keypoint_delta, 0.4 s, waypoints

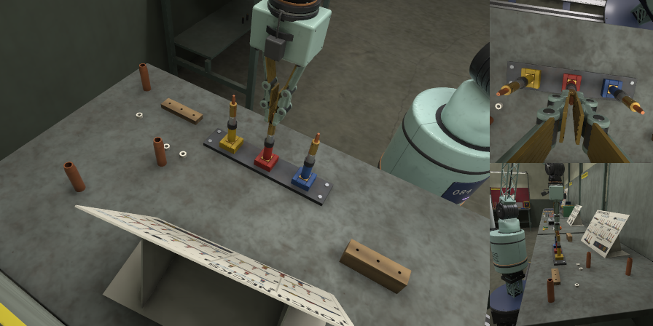R 100 511 585, 0 100 0, 85 0 -53, 7. Base. Camera 699, 5 76 65, 100 -6 0

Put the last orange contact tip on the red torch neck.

R500501500486500508514500491 B500500500
